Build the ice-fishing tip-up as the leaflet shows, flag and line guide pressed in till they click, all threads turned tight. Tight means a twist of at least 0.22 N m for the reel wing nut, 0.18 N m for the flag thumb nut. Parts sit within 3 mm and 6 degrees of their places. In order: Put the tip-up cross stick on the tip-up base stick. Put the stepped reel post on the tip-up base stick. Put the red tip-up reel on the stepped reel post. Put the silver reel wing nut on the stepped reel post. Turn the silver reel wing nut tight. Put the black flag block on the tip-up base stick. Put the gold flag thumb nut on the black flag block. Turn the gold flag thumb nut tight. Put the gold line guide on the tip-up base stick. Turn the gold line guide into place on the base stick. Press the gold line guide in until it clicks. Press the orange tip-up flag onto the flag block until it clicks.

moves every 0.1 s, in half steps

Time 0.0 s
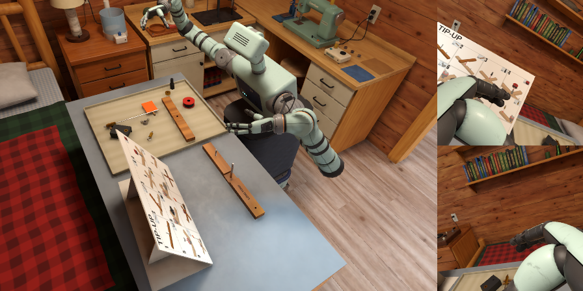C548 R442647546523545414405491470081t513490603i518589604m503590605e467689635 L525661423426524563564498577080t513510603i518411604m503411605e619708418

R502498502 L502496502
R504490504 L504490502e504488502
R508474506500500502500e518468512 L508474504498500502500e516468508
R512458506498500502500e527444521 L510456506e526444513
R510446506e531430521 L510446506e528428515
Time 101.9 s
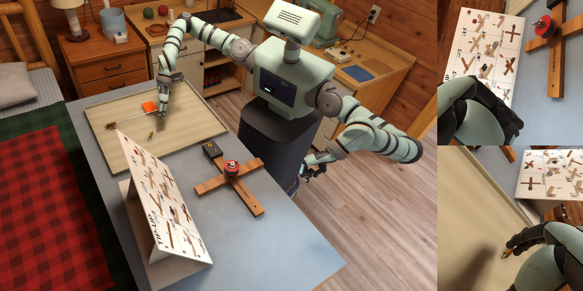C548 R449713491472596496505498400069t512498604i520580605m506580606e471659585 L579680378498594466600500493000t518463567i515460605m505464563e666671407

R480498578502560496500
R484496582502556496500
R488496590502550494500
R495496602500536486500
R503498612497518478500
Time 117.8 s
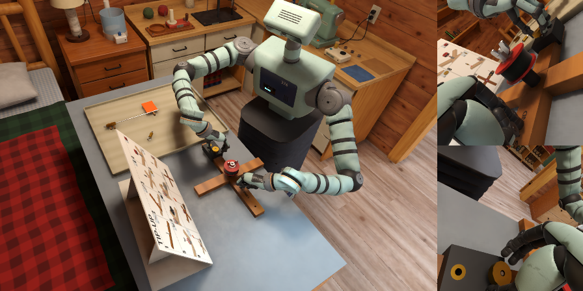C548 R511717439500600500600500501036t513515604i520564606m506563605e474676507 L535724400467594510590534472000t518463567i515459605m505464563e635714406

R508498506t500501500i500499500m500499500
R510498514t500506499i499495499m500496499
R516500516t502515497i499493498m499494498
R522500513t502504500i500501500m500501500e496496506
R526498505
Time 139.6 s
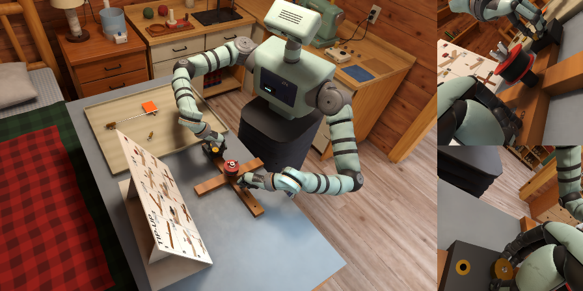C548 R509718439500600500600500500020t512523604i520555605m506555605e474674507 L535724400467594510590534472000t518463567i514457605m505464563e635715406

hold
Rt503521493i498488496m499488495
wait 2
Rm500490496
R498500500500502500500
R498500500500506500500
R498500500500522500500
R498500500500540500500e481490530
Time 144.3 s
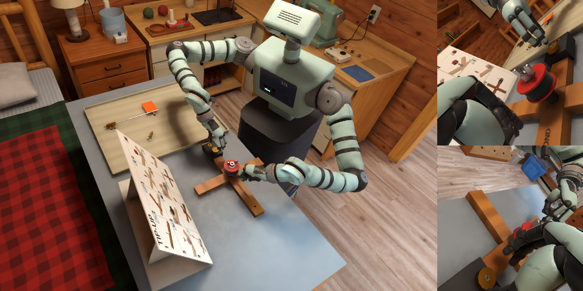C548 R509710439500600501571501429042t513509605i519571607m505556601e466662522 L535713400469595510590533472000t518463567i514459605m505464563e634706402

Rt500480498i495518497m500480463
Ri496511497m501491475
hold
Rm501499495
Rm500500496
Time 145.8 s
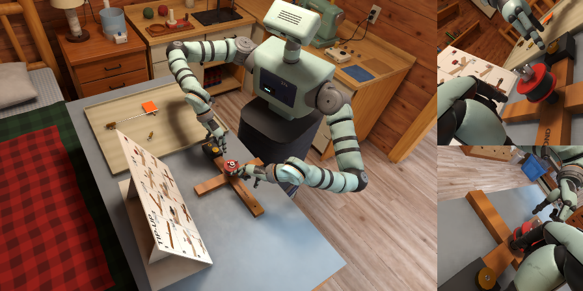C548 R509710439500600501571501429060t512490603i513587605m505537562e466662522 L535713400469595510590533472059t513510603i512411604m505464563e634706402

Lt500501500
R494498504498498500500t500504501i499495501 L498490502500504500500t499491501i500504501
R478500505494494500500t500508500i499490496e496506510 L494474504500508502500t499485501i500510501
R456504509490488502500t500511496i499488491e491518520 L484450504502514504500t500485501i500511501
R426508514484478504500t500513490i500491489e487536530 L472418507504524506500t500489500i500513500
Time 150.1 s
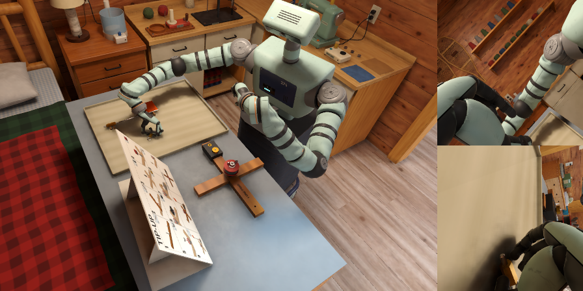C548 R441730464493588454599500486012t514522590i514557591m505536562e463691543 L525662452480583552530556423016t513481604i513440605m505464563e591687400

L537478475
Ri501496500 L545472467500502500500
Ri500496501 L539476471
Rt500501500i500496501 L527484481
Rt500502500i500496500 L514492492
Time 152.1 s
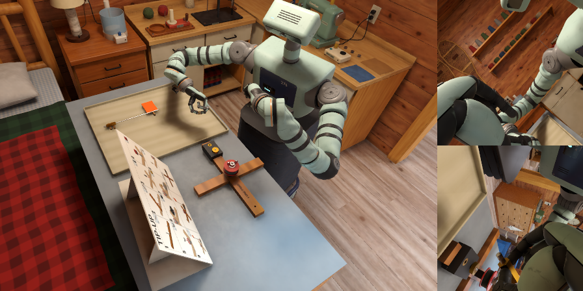C548 R495698470508552415599504512001t515529590i516548591m505537554e467696570 L534657445480583553529556423016t513481604i513440605m505464563e598684397

R606444487468480493500
R605442481468482491500e501534454
R601442475468482489500t503521485i504480485
R597440467468482489500
R585440458470482489500 L502496500
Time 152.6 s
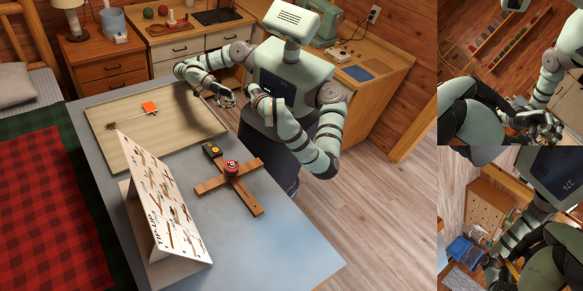C548 R522682462527525407596502528001t515529591i516548591m505537553e468705556 L534657445480583552529556422016t513481604i513440605m505464563e598684397

R569444452472484489500
R545458457480488489500
R525472471488494492500
R510486486
R504494498496498500500t502518488i503483489m500501499
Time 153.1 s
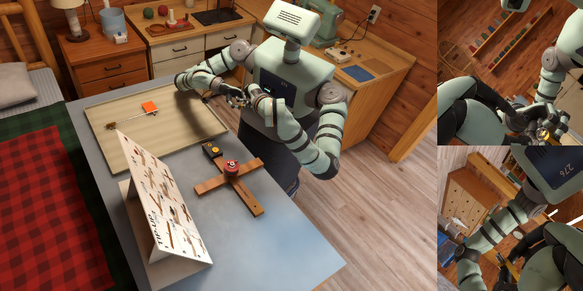C548 R531674454535511407594500535001t515529591i516548591m505538553e471709539 L534657445480583552529556423016t513481604i513440605m505464563e598684397

Rt501514491i502487492m500501498
R502496500500500500500t501510494i502490495
hold
R502498502m500500501
hold
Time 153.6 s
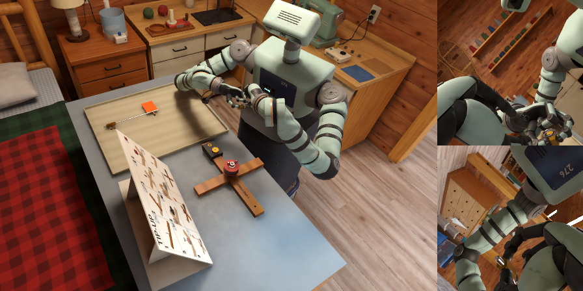C548 R531674454535511407594500535001t514529590i521548592m505538551e471709539 L534657445480583552529556423016t513481604i513440605m505464563e598684397

hold
hold
R500498502t503510495i496490493 L500498504
hold
hold
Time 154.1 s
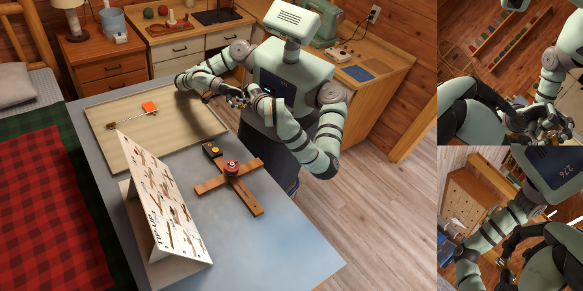C548 R531674454535511407594500535001t514529590i523547592m505538552e471709539 L533657445480583552529556423016t513481604i513440605m505464563e598684397

hold
Rt505510495i495489493 B501503500
B503513500
B507527500
Ri501490494 B510539501
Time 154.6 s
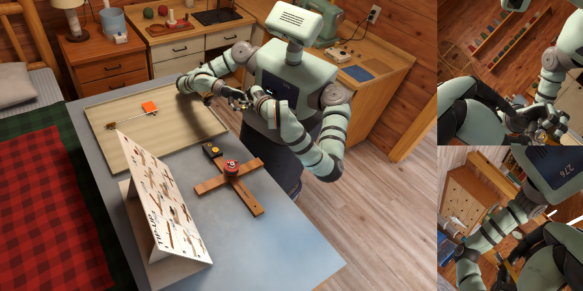C548 R534674448535510407594500535003t517528591i515547592m505538552e474709534 L537657439481583552529555422016t513481604i513440605m505464563e601684392

Rt502512494i502492495 B513548501
B514554501
Ri500491495 B515556501
B514554501
B512548501
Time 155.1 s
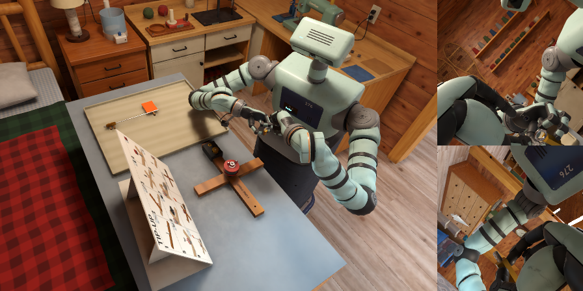C548 R552674420535511407593500536002t518528591i516548592m505538552e490709508 L554657411480583553530556423016t513481604i513440605m505464563e617684366

B510539501
B508527501
B504513501
hold
hold
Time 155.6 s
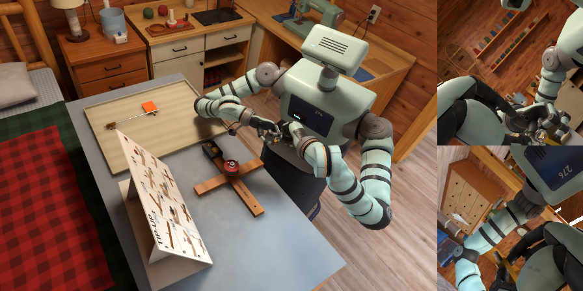C548 R557674412536511407593500536002t518528591i516548592m505538552e496709497 L559657403480583552530556423016t513481604i513440605m505464563e624683355

hold
hold
hold
L504498498
hold
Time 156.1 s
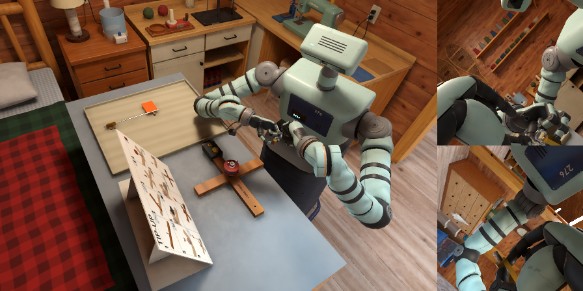C548 R557674411536511407593500536002t518528591i516548592m505538553e496709496 L560657402480583552530556423016t513481604i513440605m505464563e624684355

hold
hold
L500504506496496496500
Rt499511494 L496514512494494492500
L491522522490490488500
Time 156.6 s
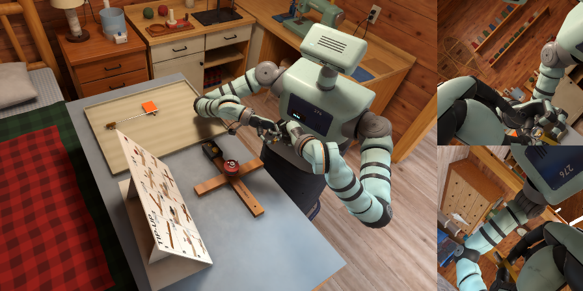C548 R557674412536511407593500536002t517528591i516548592m505538552e496709497 L559660404482585549535552422016t513481604i513440605m505464563e625683355

L487528528486488486500
L489528526488490490500
L493528520494494494500
L496526514
L498522512
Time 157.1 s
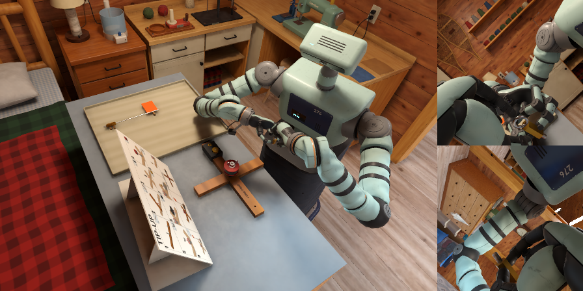C548 R557674412536511407593500536002t517528591i516548592m505538553e496709497 L556668410486590542543544421016t513481604i513440605m505464563e624684355

L500516510
L500510508
L502504506
hold
hold
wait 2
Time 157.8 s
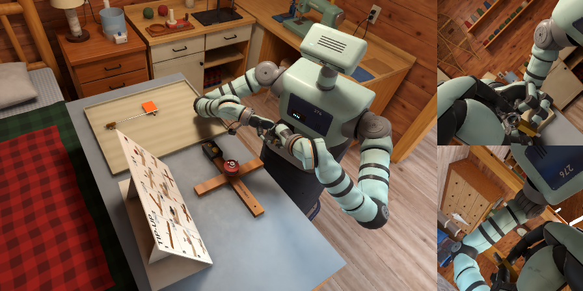C548 R557674412536511407593500536002t517528591i516548592m505538552e496709497 L556671411486589542543544421016t513481604i513440605m505464563e624686356

Lt500497500i500503500
Lt500495500i500505500
hold
Lt500496500i500505500
Lt500496500i500505500
Lt500496500i500505500
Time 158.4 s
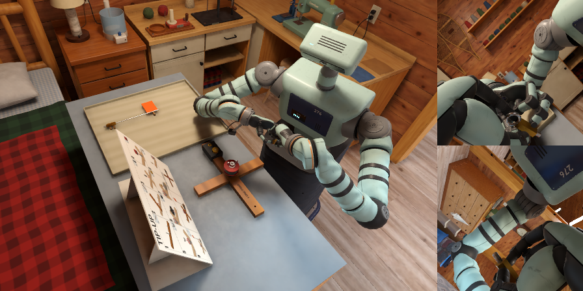C548 R557674412536511407593500536002t517528591i516548592m505538553e496709497 L556671411486589542543544421007t513475604i513446605m505464563e624686356

Lt500496500i500505500
Lt500496500i500501500
Lt500496500
Lt500496500i500499499
Lt500498499i501506498
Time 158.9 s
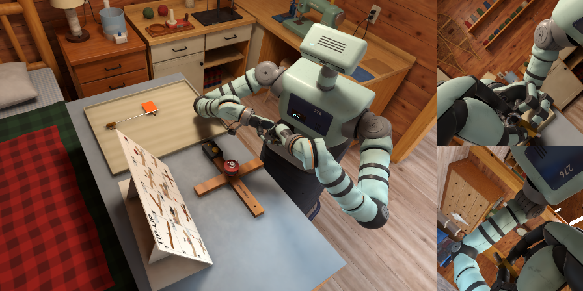C548 R557674412536511407593500536002t517528591i516548592m505538552e496709497 L556671411486589542543544421002t513470605i513447606m505463563e624686356

Lt501492497i502513496m500500498
Lt501486494i503519494m500500497
Lt502484493i503519493
Lm500500497
Lt502484494m500500497
hold
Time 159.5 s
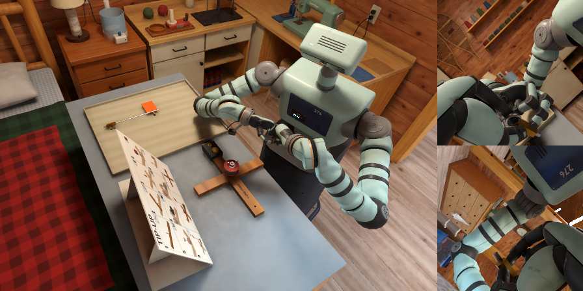C548 R557674412536511407593500536002t517528591i516548592m505538552e496709496 L556671411486589542543544421000t513469604i513450605m505463559e624686356

Lm500500497
hold
hold
Li503517493m500500498
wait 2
Rt499506497i500495497 Lm500499498
Rt500501500i500499500
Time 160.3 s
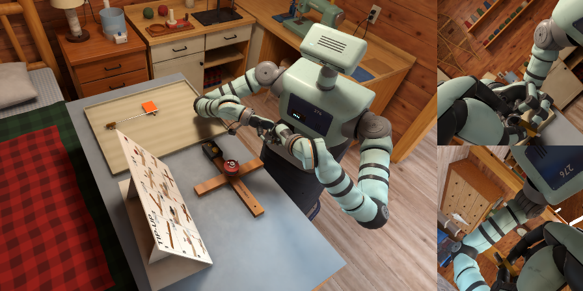C548 R557674412536511407593500536003t517528591i516548592m505538553e496709496 L556671411486589542543544421000t513469604i513450605m505463554e624686356

Rt500499500i500501500
Rt500498500i500502500
Rt500497500i500503500
Rt500497500i500503500
Rt499492500i499509500m500499504
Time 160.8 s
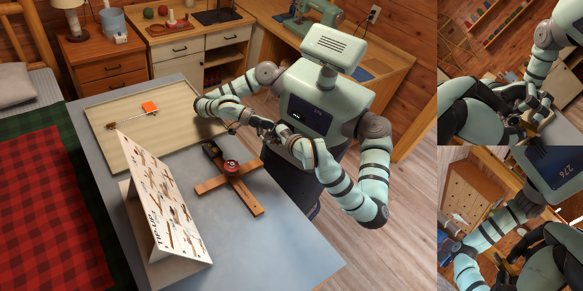C548 R557674412536511407593500536007t517525591i516551592m505538552e496709497 L556671411486590542543544421001t513470604i513451605m505462553e624686356

Rt498490499i499512499m500500505
Ri498510499m500500505
Rt498496499m500500505
Rm500499504
Rt499500500m500499503
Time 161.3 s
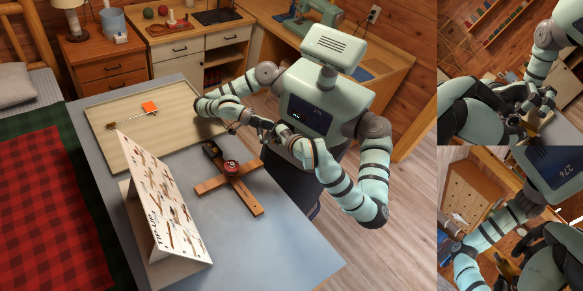C548 R557674412536511407593500536022t514516590i514563591m505538559e496709497 L556671411486589542543544421001t513470604i513451605m505462553e624686356

Rm500499502
hold
R500496504m500500501 L502490498
R500496510 L504480494
R493494526 L504482486496500500500
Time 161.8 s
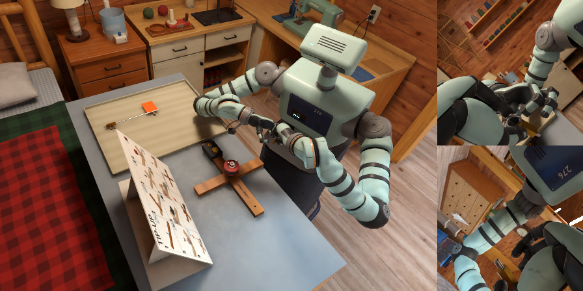C548 R556674413536511407593500536021t514516590i514563591m505537562e496709497 L556669410486589542543544421001t513470604i513451605m505462553e624685356

R485492546 L499494478492498498500
R471492549504506500500 L491520470488498496500
R455494537510516498500 L483556464482498496500
R438496516518528496500 L477582455478496493500
R420498494526540495500 L475594451474496491500
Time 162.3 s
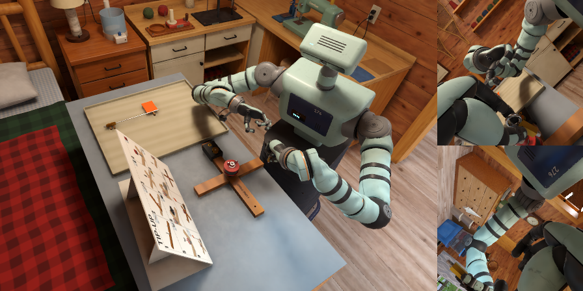C548 R543673422520520404598496520021t514516590i514563591m505537562e493705513 L552683399490596527547529417001t513470604i513451605m505462553e625685355

R408500486532548495500 L477598449472496491500
R404500491534550493500 L477598449474496491500
R402500501532552491500 L481594451474496491500
R404500509530552489500e497418556 L483588454474496491500
R405502520530552487500 L487570462480496493500
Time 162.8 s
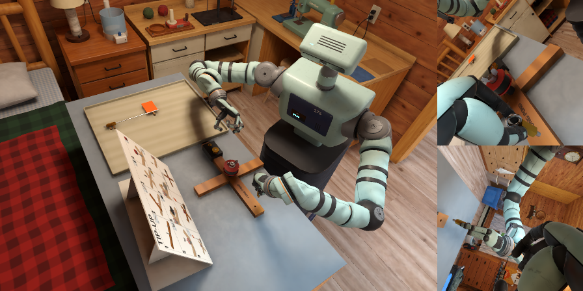C548 R514675421479550416594488469021t514516590i514563591m505537562e490685528 L546710384498600505551505414001t513470604i513451605m505462553e624692357

R405502528530552485500 L493546474486498496500
R409502536530552485500 L498524484492498498500
R413504546528552483500 L500506494
R419502556529552481500 L502498500498500500500
R424502564527552479500
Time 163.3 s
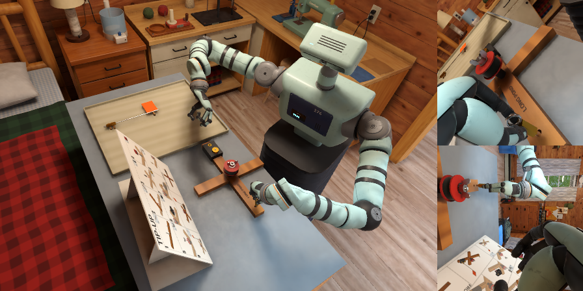C548 R488678435457575450565488425021t514516590i514563591m505537562e494664542 L545715381500600500552500415001t513470604i513451605m505462553e624693358

R432502570525552479500
R440504578525550477500
R452504585523550477500
R464504589523548477500
R478502577519540478500
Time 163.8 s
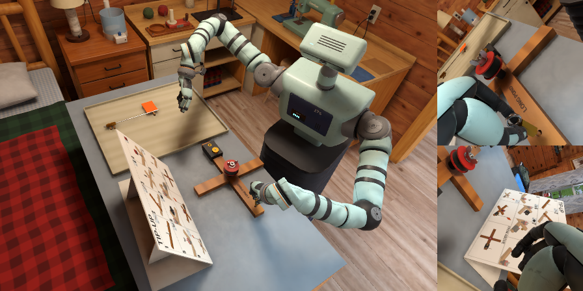C548 R473680458461591488522497402021t514516590i514563591m505537562e508644553 L545715381500600500552500415001t513470604i513451605m505462553e624693358

R491498556510528484500
R497498532506516490500e516486506
R500498514e498506502
R502498504502502500500
hold
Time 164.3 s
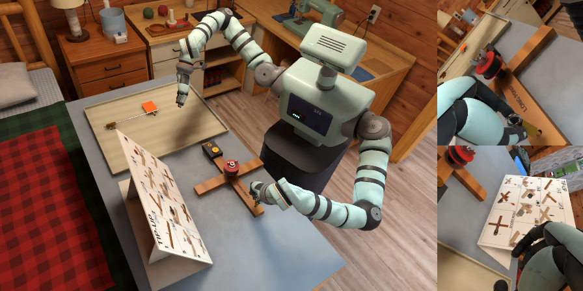C548 R472681464466594496511500401021t514516590i514563591m505537562e513638555 L545715381500600500552500415001t513470604i513451605m505462553e623693358

hold
hold
hold
R506496500 L504498498t503484494
hold
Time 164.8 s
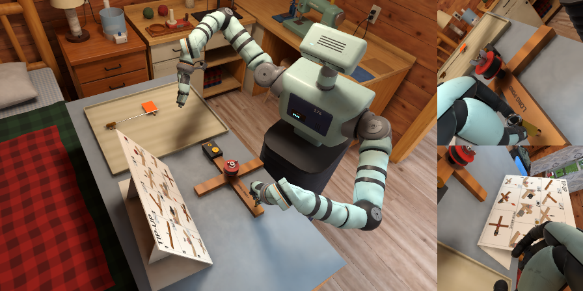C548 R472680464466594496511500401021t514516590i514563591m505537562e513638555 L545715381500600500552500415001t513470604i513451605m505462553e624693358

hold
hold
L504496500502498502500
L504496500506494506500e506518504
L504496498510492508500
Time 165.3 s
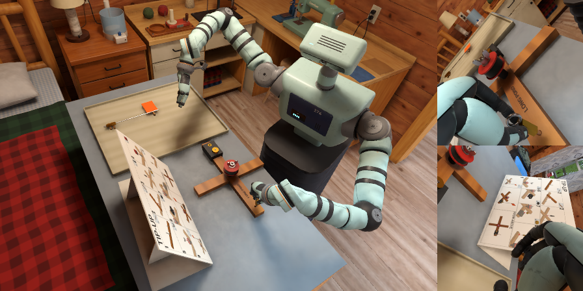C548 R472680464466594496511500401021t514516590i514563591m505537562e513638555 L545714381497600503554504416001t514470604i513451605m505462553e625695358

L506496496512490510500
L506500498510492508500
L504504500506496504500
L502504500502498502500
L502506500
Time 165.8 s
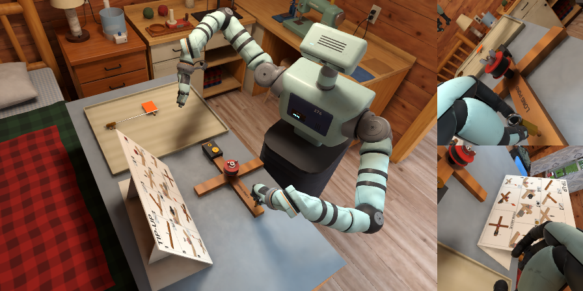C548 R472680464466594496511500401021t514516590i514563591m505537562e513638555 L545716380492599509558512420001t514470604i513451605m505462553e628699359

L502504500
L502502500
hold
hold
L504496500500500502500
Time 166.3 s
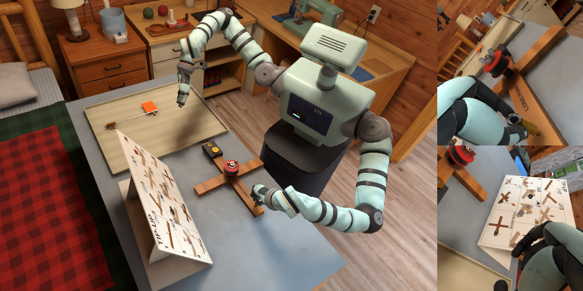C548 R472680464466594496511500401021t514516590i514563591m505537562e513638555 L545716380492599509558512420001t514470604i513451605m505462553e628700359

L502494500
L502496500502502504500
L502496502502504506500
L502500502
L502504500500502502500
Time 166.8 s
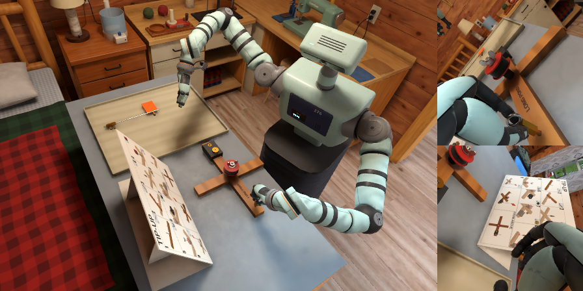C548 R472680464466594496511500401021t514516590i514563591m505537562e513638555 L545716380489599509556514419001t514470604i513451605m505462553e629701359

L502504500t501483493
L502502500
hold
hold
hold
